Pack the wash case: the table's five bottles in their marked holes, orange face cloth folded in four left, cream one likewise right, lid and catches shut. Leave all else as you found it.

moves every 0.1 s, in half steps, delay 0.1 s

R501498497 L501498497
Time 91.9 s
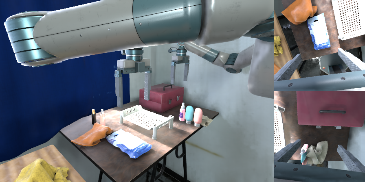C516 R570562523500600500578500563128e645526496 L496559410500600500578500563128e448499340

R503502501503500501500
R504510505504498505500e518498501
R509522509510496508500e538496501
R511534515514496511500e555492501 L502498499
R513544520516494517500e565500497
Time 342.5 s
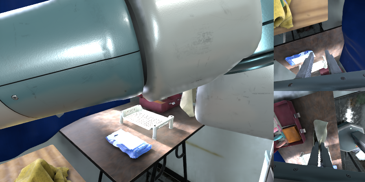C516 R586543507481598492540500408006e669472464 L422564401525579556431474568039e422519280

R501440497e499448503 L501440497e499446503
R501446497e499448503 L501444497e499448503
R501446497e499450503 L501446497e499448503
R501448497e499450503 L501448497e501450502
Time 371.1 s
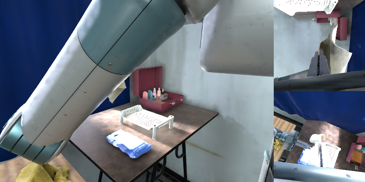C516 R469502460471594517549500587006e549464503 L474550451568501573427510568003e454541320

hold
R501498497498504501500 L497498493499500503500
R502500499496510500500 L493498490498500505500
R502502499491516500500 L486496484493500510500
R503502501488520499500 L482496480492502510500
R503504501487524499500 L476494476489502514500
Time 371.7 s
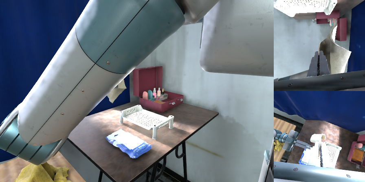C516 R470503460471594516553502585006e549464503 L473550450568503573427510567003e452540319

R503506501485526500500 L473494475488502516500
R503508501482528499500 L472494473486500517500
R503510501482530499500 L472494473486500517500
R500510500482530499500 L472494473486500517500
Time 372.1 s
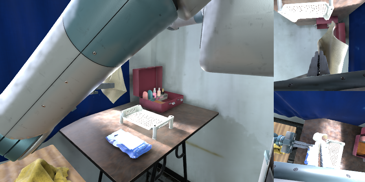C516 R470504461474596512564508576006e550466503 L469549447568514572426508567003e446534316

R500510500485530500500 L471492474487502519500
R499512498485528500500 L472494473486502517500
R502514499484528498500 L471494474488502516500
R502514499482528499500 L472494473488500516500
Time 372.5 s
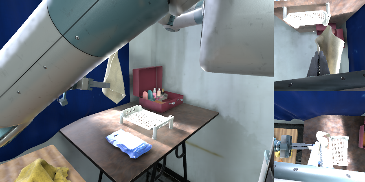C516 R470506462475597507576515564006e552468504 L464548443566526571426506567003e440527312

R502514499482528499500 L471492476487500519500e466448489
R501514497483528501500 L473492475487500519500e467446491
R500516496483530501500 L474492477487502519500
R500520496482530499500 L474494477486502517500
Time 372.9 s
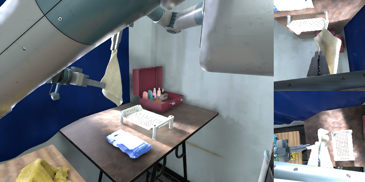C516 R470508462477597501584519551006e553470504 L460548439563536568426504567003e434519309

R500520496482530499500 L472492477486502517500
R498522496482528499500 L473494479486500517500
R498522496485528500500 L473494479486500517500
R498522496485528500500 L475494478486500517500
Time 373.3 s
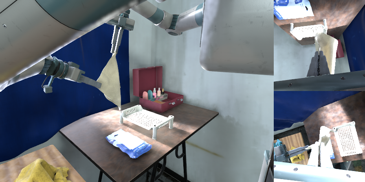C516 R469512462477597495592524532006e556473504 L455547436559549564426502567003e430512308

R500524496482530499500 L474494477488502518500
R500524496482530499500 L474494477487502519500
R499526494482530499500 L473494479486500517500
R499526494483528501500 L474494481486500517500
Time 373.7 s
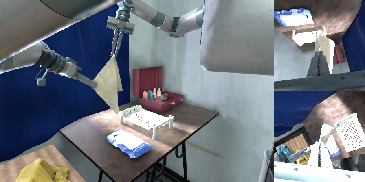C516 R469516462476596490596526514006e558477505 L450546432554559560426500567003e427505307

R497528493483528501500 L476496480486500517500
R497530493482528499500 L476496480488500518500
R496530491482528499500 L476496480487502519500
R498532490484530498500 L474496481486500517500
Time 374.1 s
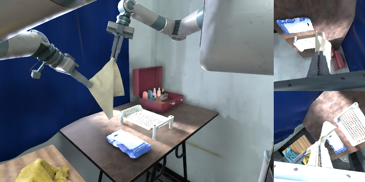C516 R468521461474595484596526496006e561480505 L446546430548568555426498567003e424498308

R498532490485530500500 L475496483486500517500
R498534490485530500500 L477498482486500517500
R496534491483528501500 L477496482488502518500
R495536489482528499500 L477496482487502519500
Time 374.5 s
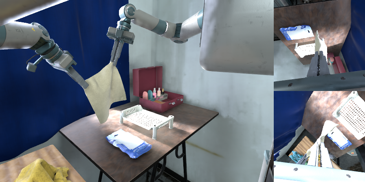C516 R468527460471594480594524478006e563484505 L442546427541577549426496568003e422492309

R493536490482528499500 L477496482486500517500
R492538488482528499500 L476496485486500517500
R492538488482530499500 L477498484486500517500
R492538488483530501500e512524497 L478498486487500519500
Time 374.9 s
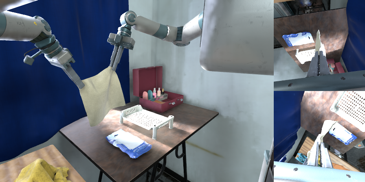C516 R466533459468592475590521461006e566489504 L438546425534584543427495568003e421487311

R494538487483530501500e512522497 L478496486487500519500e496466520
R493538485483528501500e511524495 L478498486487502519500e496466521
R493538485482528499500 L478496486488502516500e499466522
R492536486485526500500 L481498487488500516500
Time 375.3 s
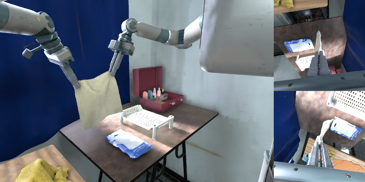C516 R465540457464589472582516445006e569493504 L434545423525590536428492569003e420481313

R492532486487524499500 L482496488489500514500
R492526488489520500500 L487498490492500512500
R495520489491514500500 L490498492493500510500
R497510493496508500500
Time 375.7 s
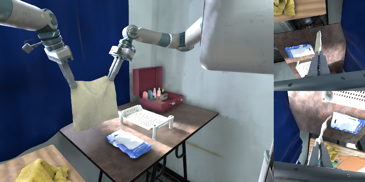C516 R464546455460587470574510433006e570496503 L431546421518594530429491570003e420477316

hold
R500500496500502500500
hold
hold
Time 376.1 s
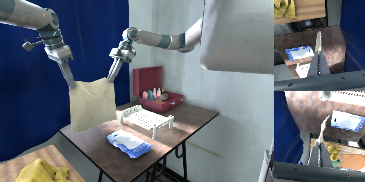C516 R463547455460586470571509430006e571497502 L430545421515595528429491570003e420476317

hold
hold
hold
hold
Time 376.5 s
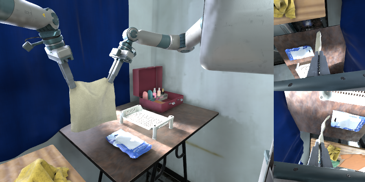C516 R463547454459586470571509430006e571498502 L430545421515595528429491570003e420476317

hold
hold
hold
hold
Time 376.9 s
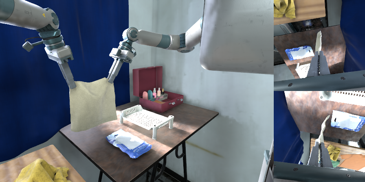C516 R463547454459586470571509430006e571498502 L430545421515595528429491570003e420476317

hold
R503508497 L502508495
R505520496 L503520492499500498500
R505538498 L505536491
R505546498 L503546492
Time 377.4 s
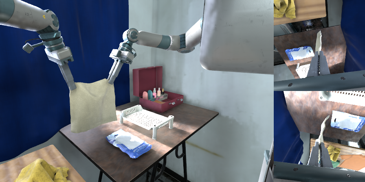C516 R463549454460586470571509430006e571498502 L430547421516595528429491570003e420476316

R505552498 L504552494
R504552498 L502552495
R499548503 L496546500
R492542510 L488540508
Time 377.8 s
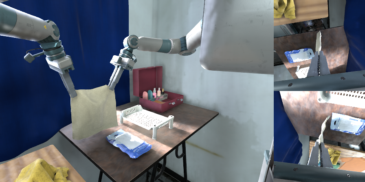C516 R464557455460586470571509430006e572502501 L431555420517595528429492570003e421481316

R479536521 L476534520
R468532532 L467532530
R463532534503500501500 L463532534503500501500
R464534536 L465534533503500503500
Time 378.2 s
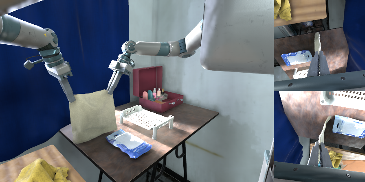C516 R461564457460586469571509430006e571505499 L427561423517595528429492570003e422485320

R466536533504500500500 L466536531504500505500
R469538529507502501500 L469538529
R469538529509502500500 L468540527504500505500
R469540529509502500500 L471542528505500506500
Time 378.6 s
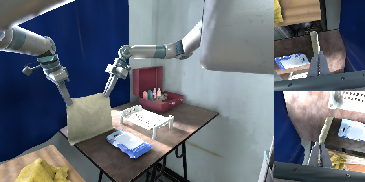C516 R455571464459587472571510430006e567507498 L421568429516594529429490570003e425488326

R469540529509502500500 L470542526505500506500
R469542529509502500500 L471542528505500506500
R470542526510500502500 L470544526505500506500
R472542526510500502500 L473542528505500506500
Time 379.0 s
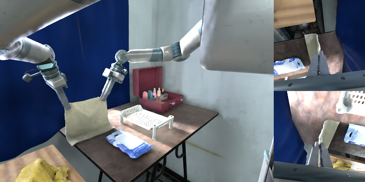C516 R449578469459588476571513430006e562510496 L416576434514594531430487570003e428493331

R476540524510500502500 L474540525507500506500
R477536521510502502500 L479536521507500506500
R481528517e476508491 L481528515505498506500
R485520511507502501500 L487520510
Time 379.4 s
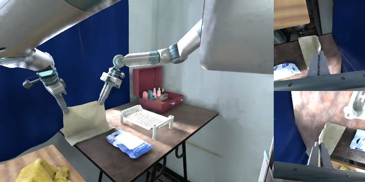C516 R445585473458589480570517431006e558512493 L412583438511593534430483570003e431497337

R493510508 L494510505
L498504501
L500500500503500501500
L501498497
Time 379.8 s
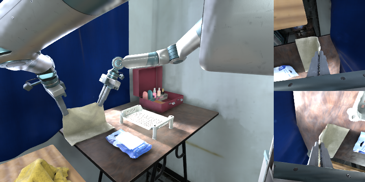C516 R444587475458589482570519431006e556513493 L410585440509593534430482569003e433499339

hold
hold
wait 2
R500502496503500501500 L499504494502500504500
R499510494507500501500 L497510493504500505500
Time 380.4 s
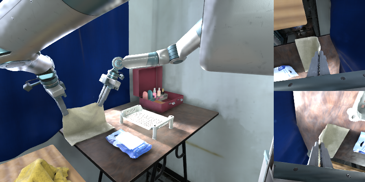C516 R444587475458589482570519431006e556513493 L410585440509593535430481569003e432499338

R500520491512500501500 L496520491506500508500
R502526490514502502500 L498526490509500509500
R508526488518502505500 L503528488511500510500
R514524483516502506500 L511526486512502512500
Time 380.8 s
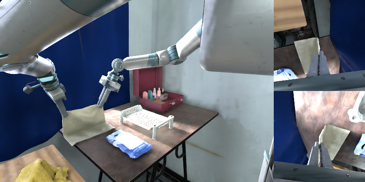C516 R444590474457589487570523432006e556514492 L410588439506593537431477568003e432501336

R522524475517502508500 L518524481512500512500
R527524472514502507500 L522524477511500510500
R527524472514502507500 L524524476510500508500
R526526475513502505500 L522526477510500508500
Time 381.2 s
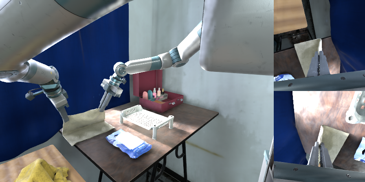C516 R446594471454589495568532434006e560518491 L412592437500590543433468567003e431504329

R524528476513502505500 L522528477510500507500
R522532477512502503500 L521530478510500507500
R522532477512502503500e518546472 L518530481508500507500
R521532478512502503500e520558462 L518532481508500507500
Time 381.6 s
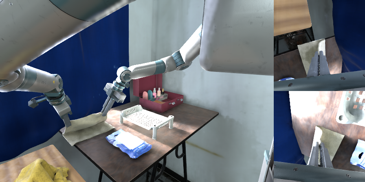C516 R450598468452588501566537435006e563522489 L415597434497588547434463565003e430507322

R521532478512504503500e523566454 L517534484508500507500
R519532478512504503500e523564453 L515532485509500509500
R518530481512504503500e519558454 L512532484509500509500
R515528485512504503500e516550458 L511528486508500507500
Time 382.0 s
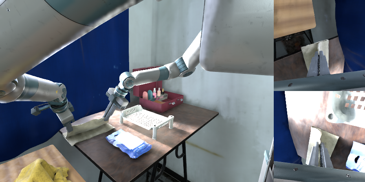C516 R454605464450586508565543437006e567531483 L417603431493586551436457563003e432512318

R512522488511504504500e512540464 L510522489507500506500
R509516491e508532470 L508516494
R506508495505502502500e504522480 L505508496
Re500512489 L505504496501500502500
